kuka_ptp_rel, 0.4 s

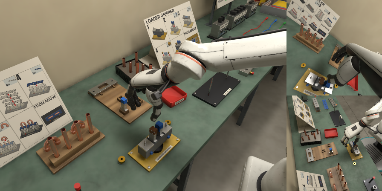R joints -5 -10 123 -34 39 26, 567 18 175, 2 -1 -100, 96 -26 2, 64, tips 22 24 176, 33 108 178, 9 109 178, -14 57 94, -30 55 84. Torso joints 430. Base. Camera 314 508 724, 35 -67 -66, -88 -47 1

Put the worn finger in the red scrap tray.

PTP_REL {A1 -4.61, A2 -5.81, A3 6.81, A4 -4.66, A5 1.03, A6 7.23}
GRIP(63.9)
